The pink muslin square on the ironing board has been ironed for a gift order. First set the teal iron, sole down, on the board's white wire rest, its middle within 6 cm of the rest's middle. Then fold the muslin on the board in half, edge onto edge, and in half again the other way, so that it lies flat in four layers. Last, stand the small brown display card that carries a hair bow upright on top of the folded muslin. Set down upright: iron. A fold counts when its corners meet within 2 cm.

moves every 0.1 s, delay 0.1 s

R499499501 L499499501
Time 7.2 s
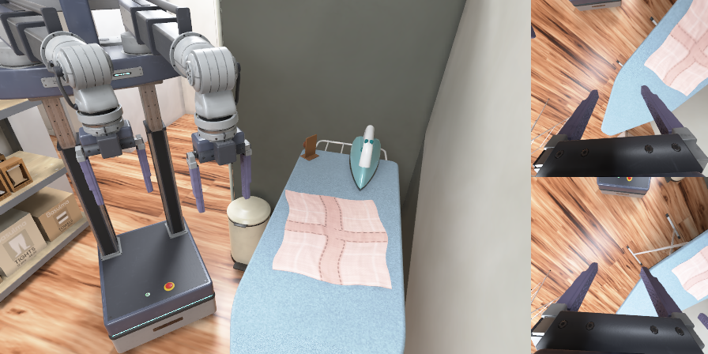C534 R432595374500600500589500545080e415532393 L481595368500600500589500545080e469532391

L504499506500501500500
L511499514500502500500
L521499526500504500500
L529499537500506500500
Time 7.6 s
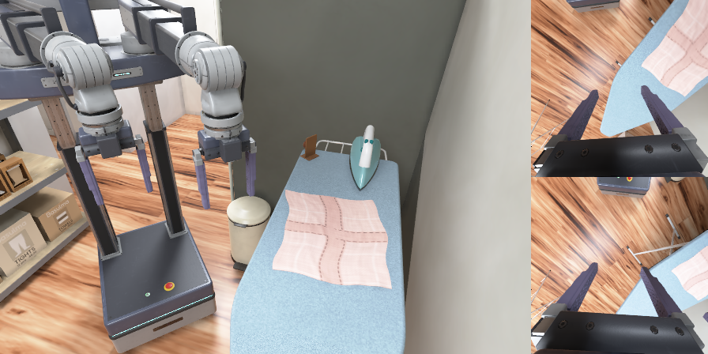C534 R431595374500600500589500545080e415532393 L484595372500600500590500543080e471532393

L535499543500507500500
L536499545500508500500
R500499500 L536499544500508500500
L536499544500508499500
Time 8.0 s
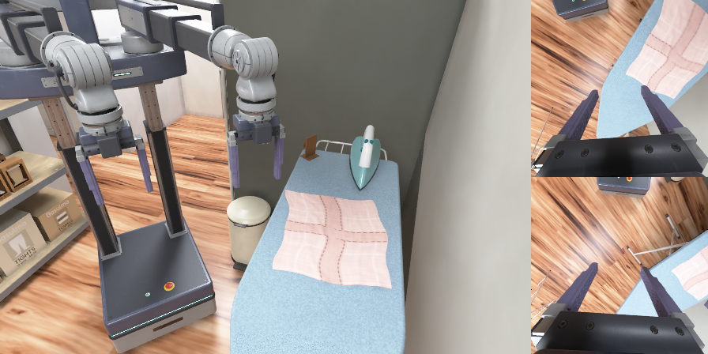C534 R431595374500600500589500545080e415532393 L498595389500600500594500533080e482532407

L536499544500507499500
L536499544500507500500
L535499544500507500500
L536499544500508500500
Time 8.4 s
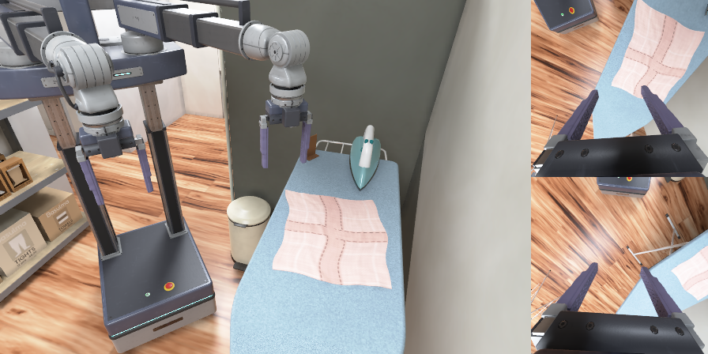C534 R432595374500600500589500545080e415532393 L513595407499600500597501523080e495532423

L536499544500508499500
L536499543501507499500
L535499544501507499500
L536499544500507500500
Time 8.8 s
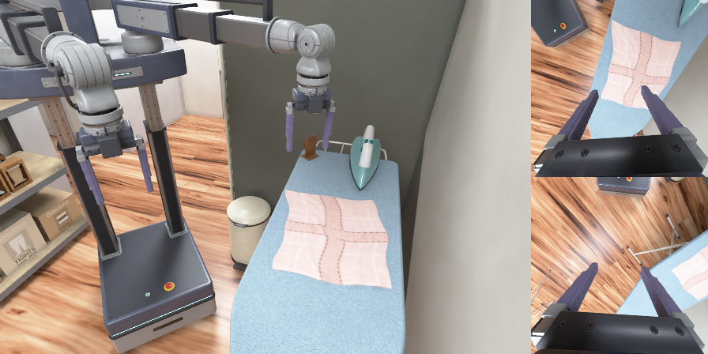C534 R432595374500600500589500545080e415532393 L529595424500600500599500513080e508532439

L535499543500508500500
L536499544500508500500
L535499544501507499500
L535499543501507499500
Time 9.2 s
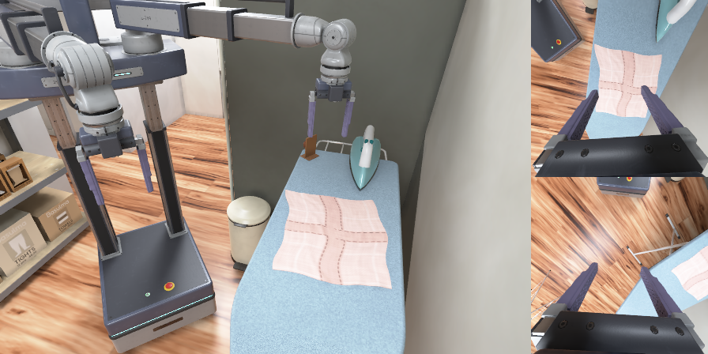C534 R432595374500600500589500545080e415532393 L544595443499600499600501502080e521532454

L535498543500507500500
L536499544500508500500
L536499544500508500500
L536498544500507499500
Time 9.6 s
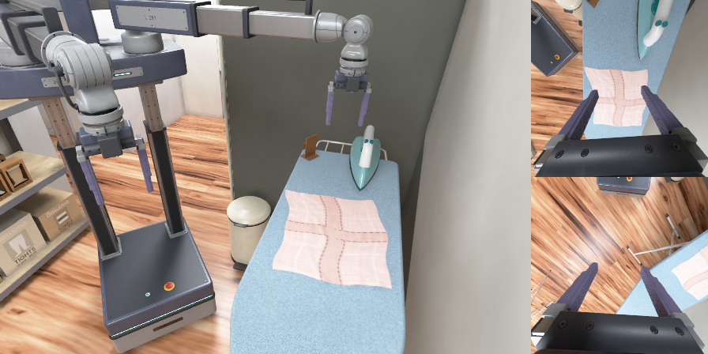C534 R432595374500600500589500545080e415532393 L559595460500600500600500491080e535532469

L535498544500507499500
L535498544501507499500
L535498543501508500500
L536498543500508500500
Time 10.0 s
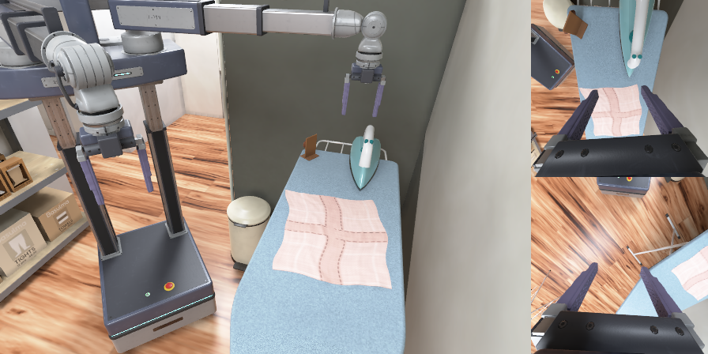C534 R432595374500600500589500545080e415532393 L574595478500600500598500481080e548532484

L533498540500507500500
L527498534500505499500
L520498526500504499500
R498499500 L515498519500503499500
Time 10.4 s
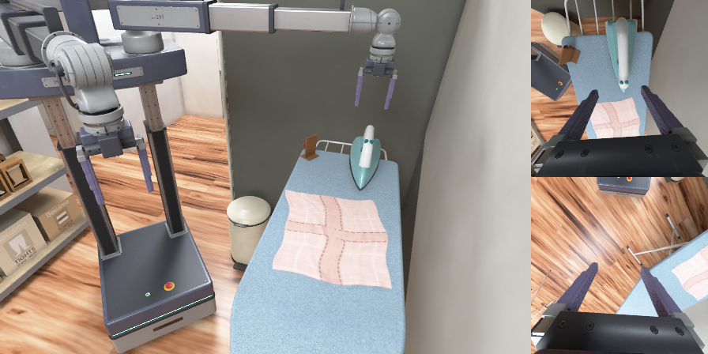C534 R432595374500600500589500545080e415532393 L587595493500600499596500472080e562532498

L509498512501502500500
L503498505501501500500
hold
hold
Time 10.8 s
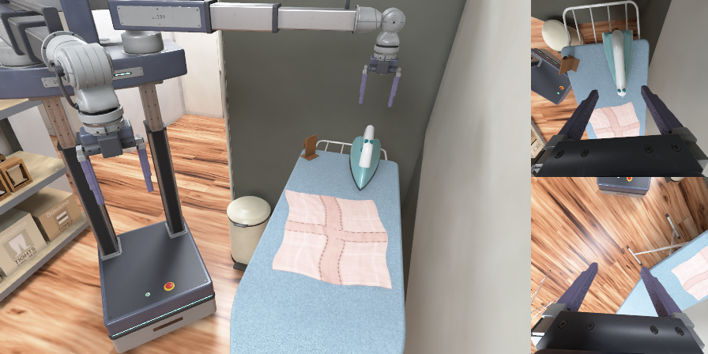C534 R432595374500600500589500545080e415532393 L591595498500600500595500469080e566532502

hold
hold
L499498500
L498498500
L497498500
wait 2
